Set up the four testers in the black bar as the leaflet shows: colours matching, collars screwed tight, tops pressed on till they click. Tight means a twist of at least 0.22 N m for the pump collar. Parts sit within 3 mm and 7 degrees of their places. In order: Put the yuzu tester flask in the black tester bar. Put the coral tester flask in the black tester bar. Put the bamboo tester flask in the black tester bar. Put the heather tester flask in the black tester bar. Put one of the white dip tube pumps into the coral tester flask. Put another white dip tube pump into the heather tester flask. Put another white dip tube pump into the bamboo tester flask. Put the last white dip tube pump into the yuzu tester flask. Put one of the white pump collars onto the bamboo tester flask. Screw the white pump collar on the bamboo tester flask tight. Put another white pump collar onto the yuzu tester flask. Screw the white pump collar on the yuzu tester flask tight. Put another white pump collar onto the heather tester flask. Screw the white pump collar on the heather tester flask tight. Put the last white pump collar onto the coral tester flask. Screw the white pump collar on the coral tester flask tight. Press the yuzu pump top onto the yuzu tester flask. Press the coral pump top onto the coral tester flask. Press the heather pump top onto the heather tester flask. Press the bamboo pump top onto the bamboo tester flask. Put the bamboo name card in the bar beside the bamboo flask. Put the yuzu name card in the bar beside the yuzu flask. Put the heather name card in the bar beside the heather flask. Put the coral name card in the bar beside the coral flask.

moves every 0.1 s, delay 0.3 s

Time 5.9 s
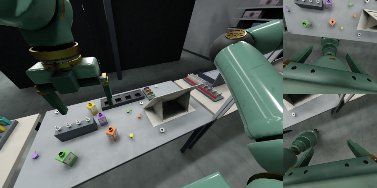C541 R629556305500600500596500527110e560521320 L463552295500600501596500526110e401490254 E484541

B530485465
B530485464
B529486465
B529486465
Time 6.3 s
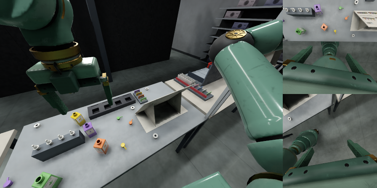C541 R629556305500600500596500527110e560521320 L463552295500600501596500526110e401490253 E484541

B529486466
B529486466
B527487468
B525488470
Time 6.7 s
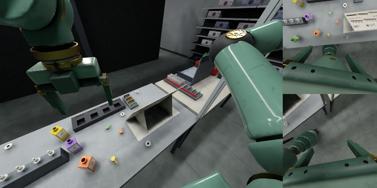C541 R629557305500600500596500527110e561520321 L463552295500600501596500526110e402490256 E484541

B524489471
B523489473
B520490477
B518492479
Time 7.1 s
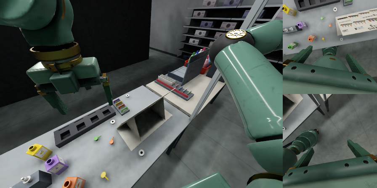C541 R629557305500600500596500527110e561520320 L463552295500600500596500527110e401490256 E484541

B515493482
B513494485
B510496488
B507497491
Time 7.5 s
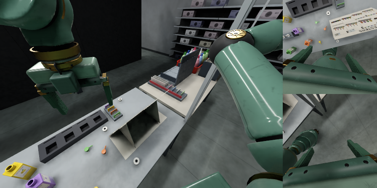C541 R629557305500600500596500527110e560520320 L463552295500600500596500527110e401490254 E484541

B504498495
hold
hold
hold
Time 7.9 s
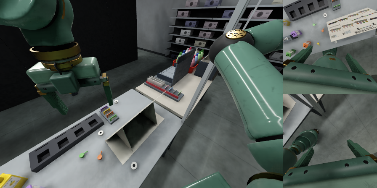C541 R629557305500600500596500527110e561520320 L463552295500600500596500527110e401490255 E484541

hold
hold
L487500496500505500465
L471500492500512500500
L456501488500519500500
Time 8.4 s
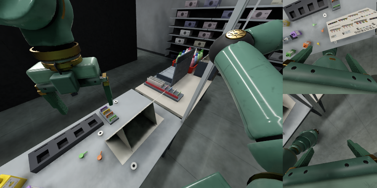C541 R629556305500600500596500527110e561521321 L463552295500600501596500527110e402490256 E484541

L447501486500526500500
L442501484500532500500
L439501484499536500500
L440502484499538501500
